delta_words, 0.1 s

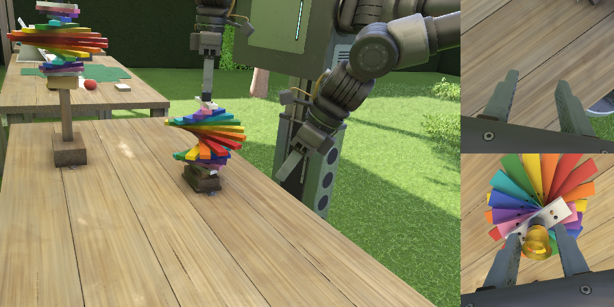R -41 163 877, 0 100 0, 6 0 -100, 38. L 141 294 697, -39 91 15, 36 0 93, 42. Base. Camera 427, 3 36 93, 100 -9 0

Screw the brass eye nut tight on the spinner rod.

R right 0 ccw 29 close 23 L right 0 B500500500
